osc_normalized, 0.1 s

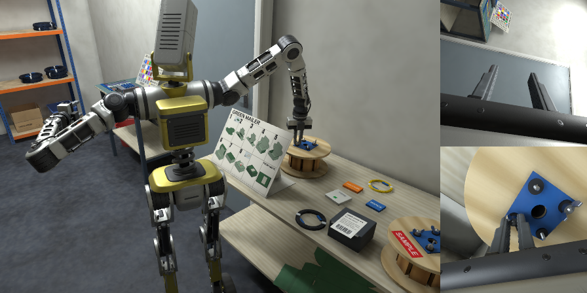R 35 -580 945, 0 0 -100, -36 -93 0, 13. L 418 394 1128, 91 -41 0, 0 0 100, 50. Base. Camera -1119 223 1620, 84 -29 -46, -34 -94 -2

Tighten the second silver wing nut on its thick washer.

[0.000, 0.001, 0.000, -0.011, -0.010, -0.011, 1.00, 0.000, 0.000, 0.000, 0.000, 0.000, 0.000, 0.09, 0.000, 0.000, 0.000]
